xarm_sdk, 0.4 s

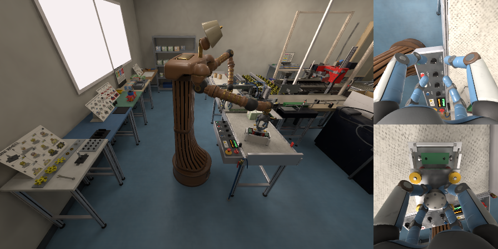R 769 37 166, 0 0 -100, -78 -62 0, 31, tips 0 -27 177, 22 1 177, 1 23 177, -25 0 177. L 388 388 195, 0 0 -100, 61 79 0, 66, tips 0 42 179, 43 0 179, 0 -43 179, -43 0 179. Base. Camera 256 -1395 1101, -19 79 -58, 97 24 0
right.set_servo_cartesian([769.0, 36.8, 165.8, 179.8, 0.0, -51.6])
right.set_gripper_position(135)
right.move_thumb(0.0, -27.4, 176.8)
right.move_index(22.0, 0.8, 176.9)
right.move_middle(0.6, 23.1, 177.2)
right.move_ring(-25.2, 0.5, 177.2)
left.set_servo_cartesian([388.4, 387.8, 194.9, -179.9, 0.0, 142.4])
left.set_gripper_position(286)
left.move_thumb(0.0, 42.3, 178.8)
left.move_index(43.1, -0.1, 179.1)
left.move_middle(-0.1, -43.0, 178.6)
left.move_ring(-42.7, -0.1, 178.6)
base.move(0.0, 0.0, 0.0)

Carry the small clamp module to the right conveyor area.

right.set_servo_cartesian([769.1, 37.4, 168.6, 180.0, 0.0, -51.6])
right.set_gripper_position(70)
right.move_thumb(0.0, -5.2, 164.0)
right.move_index(-10.9, 0.5, 154.0)
right.move_middle(0.2, -10.9, 154.1)
right.move_ring(9.5, 0.1, 154.0)
left.set_servo_cartesian([387.4, 387.7, 195.4, -180.0, 0.0, 142.4])
left.set_gripper_position(285)
left.move_thumb(0.0, 42.4, 178.8)
left.move_index(42.8, -0.1, 179.0)
left.move_middle(-0.2, -43.1, 178.8)
left.move_ring(-43.4, -0.1, 178.8)
base.move(0.0, -0.1, 0.0)
